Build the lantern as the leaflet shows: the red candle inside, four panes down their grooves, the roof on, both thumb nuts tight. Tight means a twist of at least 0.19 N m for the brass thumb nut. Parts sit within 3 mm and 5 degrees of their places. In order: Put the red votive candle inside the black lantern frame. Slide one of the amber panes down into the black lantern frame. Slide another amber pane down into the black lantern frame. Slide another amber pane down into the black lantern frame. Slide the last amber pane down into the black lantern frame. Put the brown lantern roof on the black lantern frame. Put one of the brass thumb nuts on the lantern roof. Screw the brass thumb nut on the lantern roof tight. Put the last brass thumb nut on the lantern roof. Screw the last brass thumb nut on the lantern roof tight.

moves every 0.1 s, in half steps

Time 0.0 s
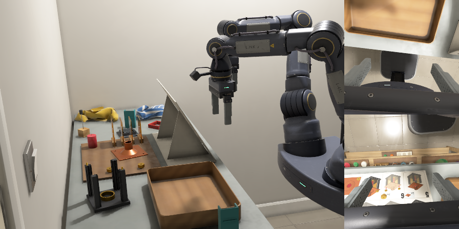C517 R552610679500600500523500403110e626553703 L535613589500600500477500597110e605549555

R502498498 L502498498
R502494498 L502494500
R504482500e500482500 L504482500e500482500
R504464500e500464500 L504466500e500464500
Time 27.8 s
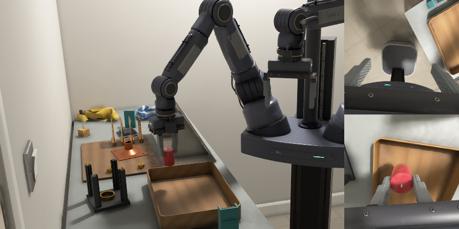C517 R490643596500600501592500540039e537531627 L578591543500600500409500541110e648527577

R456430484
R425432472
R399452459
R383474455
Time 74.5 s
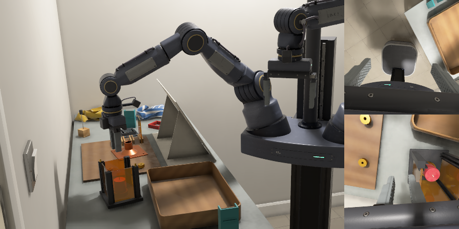C517 R445642607501600500552500415024e515550621 L578591543500600500409500541110e648527577

R516498630500460500500
R516498627500454500500
R516498630500452500500
R517496629500450500500
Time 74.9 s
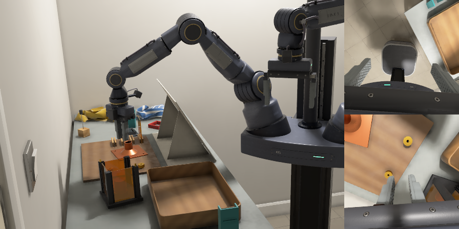C517 R448642633501600500576499435024e515543635 L578591543500600500409500541110e648527577

R516496630500448500500
R516496630500448500500
R517498629500448500500
R517498629501448501500
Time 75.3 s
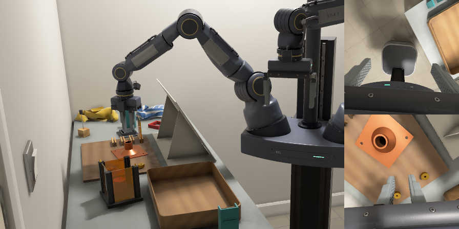C517 R450642660501600500594499467024e515541648 L578591543500600500409500541110e648527577

R517498629501450501500
R516498630500452500500
R514498626500456500500
R516498627499460501500
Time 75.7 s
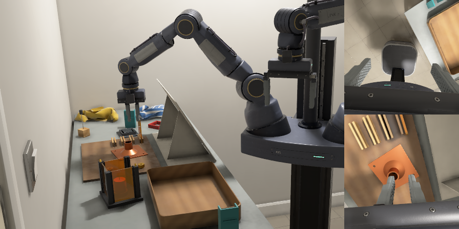C517 R453642687501600500600499500024e514542659 L578591543500600500409500541110e648527577

R516498619499466501500e485522542
R515498612500472500500
R512498584500480500500
R509498558500488500500
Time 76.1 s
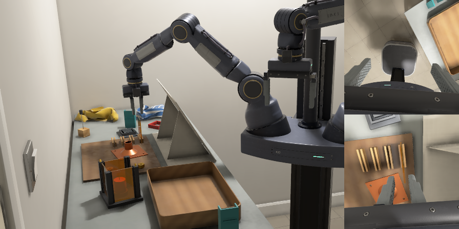C517 R455642709501600499598499521024e511547668 L578591543500600500409500541110e648527577

R507498530501494501500
hold
hold
hold
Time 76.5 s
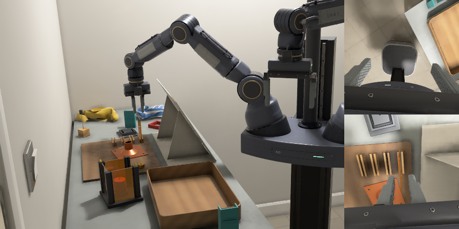C517 R456642713500600500597500523024e511548670 L578591543500600500409500541110e648527577

R501516499
R500534497500502500500
R501544496
R501544499
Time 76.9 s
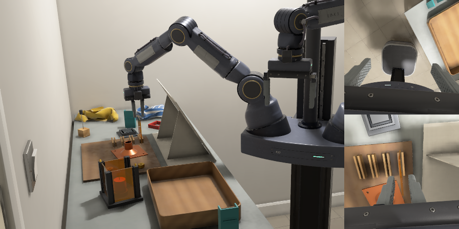C517 R455647712500600500597500522024e509550670 L578591543500600500409500541110e648527577

R503538500
R503528500
R503514500
hold
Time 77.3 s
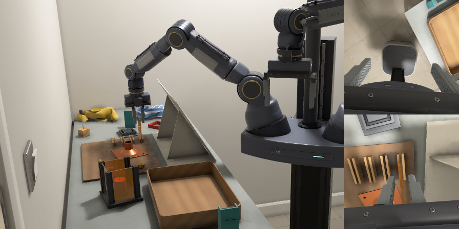C517 R455654712500600500597500522024e507553671 L578591543500600500409500541110e648527577

hold
R503498500500500500476
hold
hold
hold
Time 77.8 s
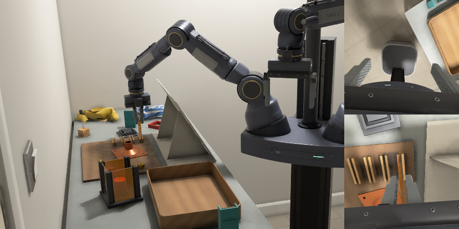C517 R455654712500600500597500522008e507553671 L578591543500600500409500541110e648527577

hold
hold
R504494501
R501474501
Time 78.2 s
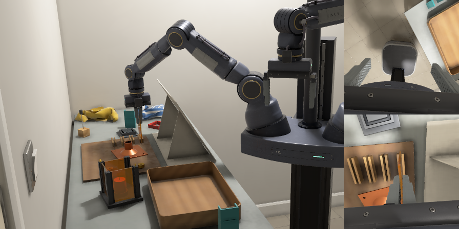C517 R456653712500600500597500522003e507553671 L578591543500600500409500541110e648527577

R501446501
R501418501
R503402500
R503412500
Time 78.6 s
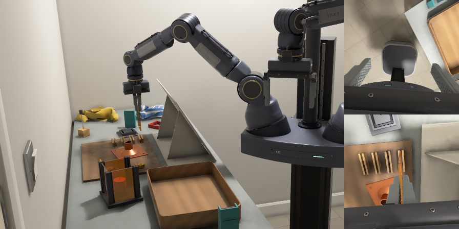C517 R455637712500600500597500522003e512547669 L578591543500600500409500541110e648527577

R503438500
R501466501
hold
hold
hold
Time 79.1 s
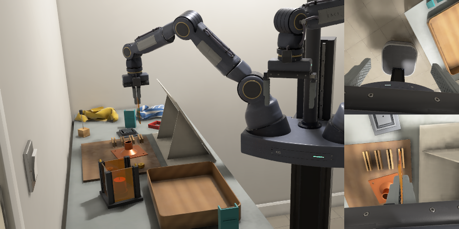C517 R455631712501600500597499522003e514544669 L578591543500600500409500541110e648527577

R503472494
R503448483
R503434449501498501500
R504442412
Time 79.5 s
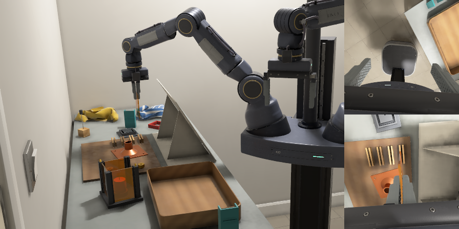C517 R455623707500600500597500523003e518540666 L578591543500600500409500541110e648527577

R504460381500496500500
R504482370499496499500
R504496367499494499500
R504498364500494500500
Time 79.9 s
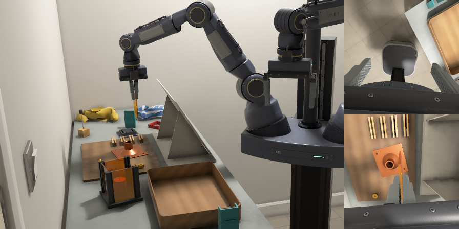C517 R456618681500600501597500526003e526533660 L578591543500600500409500541110e648527577

R504498367500494500500
R504498364497494500500
R504500370497494500500
R504498364500494500500
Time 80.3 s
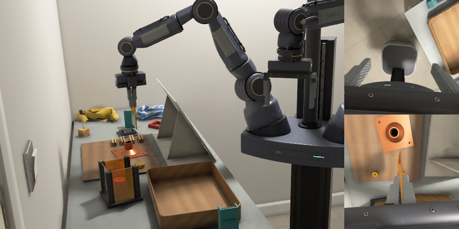C517 R456618654500600500595500530003e529531656 L578591543500600500409500541110e648527577

R505498366500494500500
R505498366500494500500
R504498367499494501500
R504498364499494501500
